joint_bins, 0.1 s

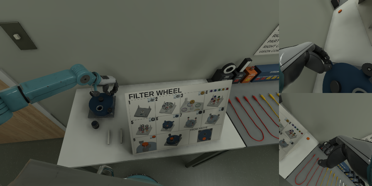R joints 39 57 5 99 71 -98 -11, 468 -438 343, 0 0 -100, 92 39 0, 34, tips 15 22 125, 24 72 125, 6 71 125. L joints 50 49 -65 89 60 -43 4, 524 245 67, -1 1 -100, -84 55 1, 17, tips 15 -32 124, 24 -64 125, 6 -64 125. Torso joints 373. Base. Head 10 52. Camera 121 14 622, 60 11 -79, 18 -98 0

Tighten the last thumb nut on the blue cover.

128 128 128 128 128 128 128 92 128 128 128 128 128 128 128 128 128 132 124 129 114 157 118 77 6 128 128 128 128 128 128 128 128 128 128 128 128 128 128 128
